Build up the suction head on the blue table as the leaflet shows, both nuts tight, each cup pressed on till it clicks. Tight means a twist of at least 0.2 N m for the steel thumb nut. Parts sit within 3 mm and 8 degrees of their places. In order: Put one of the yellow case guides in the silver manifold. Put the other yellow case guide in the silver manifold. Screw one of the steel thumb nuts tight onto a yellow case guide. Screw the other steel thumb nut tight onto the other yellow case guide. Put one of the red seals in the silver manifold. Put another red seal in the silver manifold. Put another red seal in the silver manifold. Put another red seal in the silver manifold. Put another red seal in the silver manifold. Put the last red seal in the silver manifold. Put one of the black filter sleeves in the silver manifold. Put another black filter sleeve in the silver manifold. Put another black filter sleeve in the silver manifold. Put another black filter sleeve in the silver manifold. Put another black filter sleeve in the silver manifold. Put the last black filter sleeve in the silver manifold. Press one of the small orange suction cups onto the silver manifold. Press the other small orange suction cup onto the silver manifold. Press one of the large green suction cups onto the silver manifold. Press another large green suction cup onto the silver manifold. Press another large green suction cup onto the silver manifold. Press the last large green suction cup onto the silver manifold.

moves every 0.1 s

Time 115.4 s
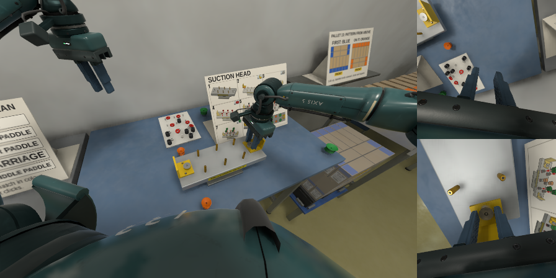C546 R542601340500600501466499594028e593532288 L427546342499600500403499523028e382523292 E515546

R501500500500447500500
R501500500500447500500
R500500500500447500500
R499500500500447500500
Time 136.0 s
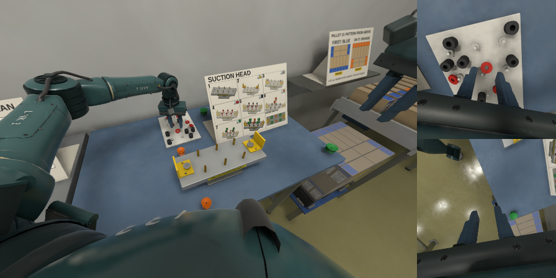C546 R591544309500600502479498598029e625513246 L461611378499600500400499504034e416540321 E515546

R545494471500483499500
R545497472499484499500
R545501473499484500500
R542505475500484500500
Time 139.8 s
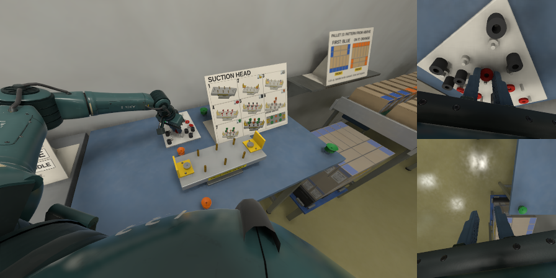C546 R620547291500600501443499582029e632524224 L461617378510595530409496541022e403542314 E515546

L508468496497500501500e503484503
Re500500500 L515462491496500502500e506481505
L525462486495500502500e510482506
L533467482494499501500
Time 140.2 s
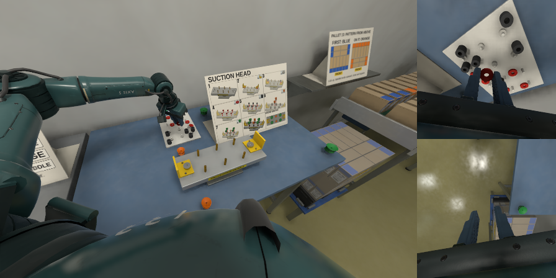C546 R620547291500600501443499582029e632524224 L468602374508596525409497541022e405535316 E515546

L538473480494499502500
L541478478494500502500
L544482476495500502500
L545485476495499502500
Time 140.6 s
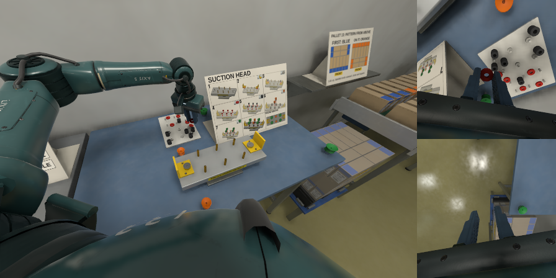C546 R620547291500600501443499582029e632524224 L485592365505598517408498540022e416531321 E515546

L546488476494499501500
L547490475494499501500e540491510
L545494475495499502500
L545496475495500502500
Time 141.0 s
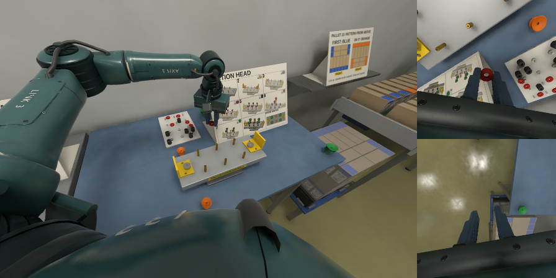C546 R620547291500600501443499582029e632524224 L506587354502600509408498539022e433527326 E515546

L545501475494500501500
L542506477495499501500
L532512483496500501500
L519515489
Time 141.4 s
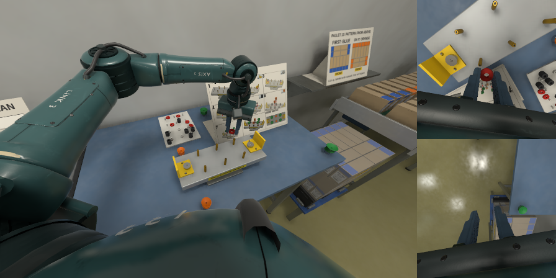C546 R620547291500600501443499582029e632524224 L522588345499600502408499539022e450529327 E515546

L508514495499500500500
L502510499
L500506501
hold
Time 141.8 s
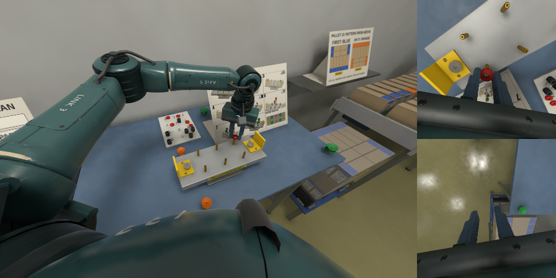C546 R620547291500600501443499582029e632524224 L525594343499600500408499539022e453531327 E515546

hold
hold
L500501500499500500500
L499502499498500500500
L499503499
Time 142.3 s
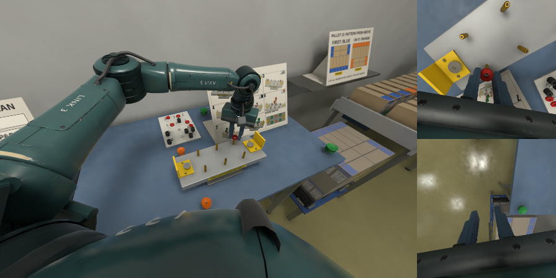C546 R620547291500600501443499582029e632524224 L525594343499600499408500539022e453532327 E515546

L500504500
L500505500
L500506500
hold
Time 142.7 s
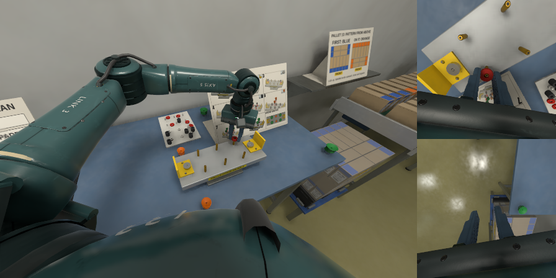C546 R620547291500600501443499582029e632524224 L525596343499600499408500539022e453533327 E515546

hold
hold
L500508500
L500516500
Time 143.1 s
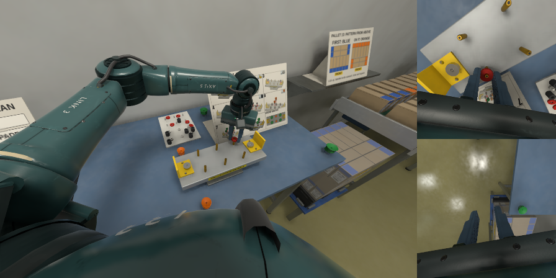C546 R620547291500600501443499582029e632524224 L525597343499600499408500539022e453534327 E515546

L499517500
L500512500
L500507500
L500503500500500500515
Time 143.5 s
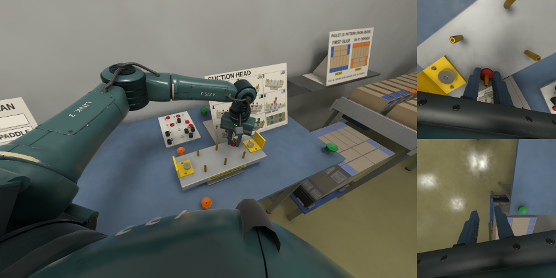C546 R620547291500600501443499582029e632524224 L525603343499600499408500539022e453537327 E515546

L500502500500500500510
hold
hold
hold
hold
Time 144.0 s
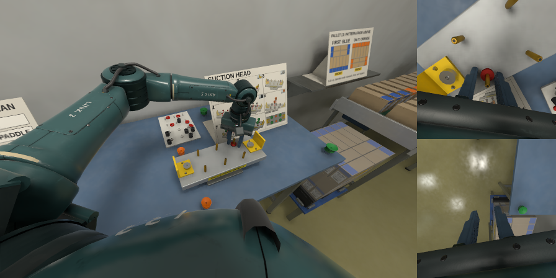C546 R620547291500600501443499582029e632524224 L525603343499600499408500539031e453537327 E515546

L498493501
L498483501500499500500
L499474500500494500500
L496472498500489500500
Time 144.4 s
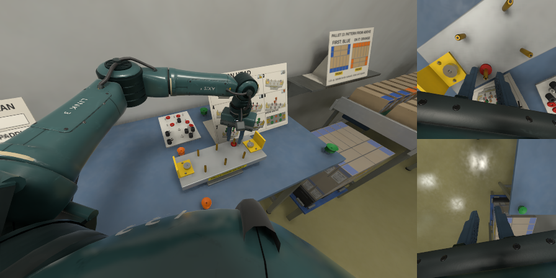C546 R620547290500600501443499582029e632524224 L525599343499600499407500537032e452533327 E515546

L488472497500485501500e487481499
L480476496500483501505e481482499
L474482497500482500500
L470488500500482500500
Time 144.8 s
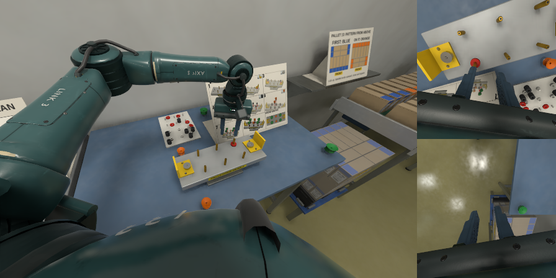C546 R620547291500600501443499582029e632524224 L517587341499600499401499511037e444527327 E515546

L468494503500482500497
L467498505500481501500
L467500507500482501500
L467501509500482500500
